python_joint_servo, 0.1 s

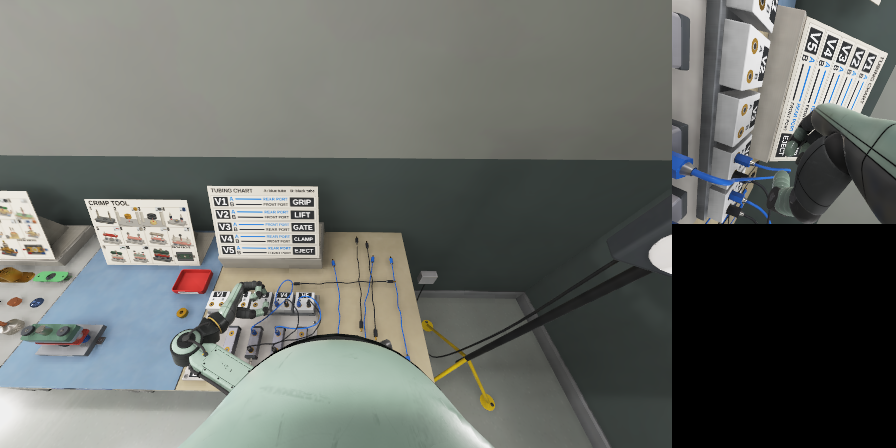R joints -65 6 92 -72 -98 11, 442 235 135, 30 -86 -42, 94 33 2, 13, tips 22 34 129, 23 79 130, 8 52 90, -13 49 80. Torso joints 705. Base. Head 0 49. Camera 108 0 903, 66 0 -75, 0 -100 0
arm.servo_j([-1.135, 0.103, 1.600, -1.255, -1.711, 0.192])
arm.gripper.move(0.013)
arm.move_thumb(0.022, 0.034, 0.129)
arm.move_index(0.023, 0.079, 0.130)
arm.move_middle(0.008, 0.052, 0.090)
arm.move_ring(-0.013, 0.049, 0.080)
torso.move(0.705)
base.move(0.000, 0.000, 0.000)
head.move(0.001, 0.851)

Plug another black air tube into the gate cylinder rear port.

arm.servo_j([-1.144, 0.106, 1.689, -1.251, -1.740, 0.192])
arm.move_thumb(0.022, 0.033, 0.129)
arm.move_middle(0.008, 0.052, 0.089)
arm.move_ring(-0.013, 0.048, 0.080)
